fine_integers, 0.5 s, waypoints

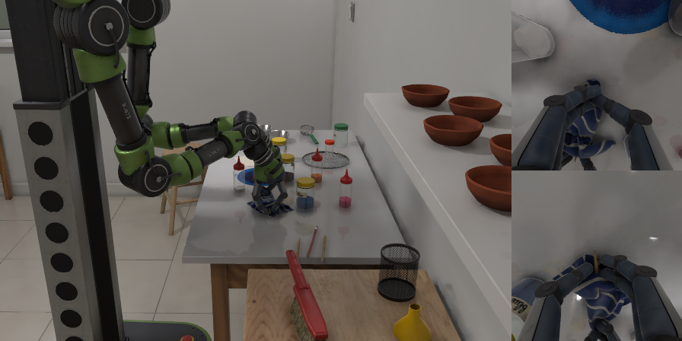R 437 110 25, 0 -8 -100, -98 -17 1, 11, tips 0 -14 145, 12 13 147, -12 14 147. L 425 244 22, 0 0 -100, 95 30 0, 0, tips 0 2 141, 12 -3 143, -12 -7 145. Base. Camera 507 -1347 728, -7 93 -37, 100 7 -1
43725,10964,2517,23634,-19846,804,1077,0,-1432,14529,1152,1347,14672,-1151,1364,14651,42471,24356,2189,18584,25315,-48,0,0,220,14104,1151,-256,14314,-1152,-698,14514,0,0,0

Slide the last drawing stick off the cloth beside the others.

43718,10960,2493,23652,-19950,659,70,0,-932,14529,1151,847,14672,-1152,864,14651,42466,24341,2194,18585,25315,-42,0,0,-997,13462,1151,663,13874,-1151,774,13804,4,-14,1
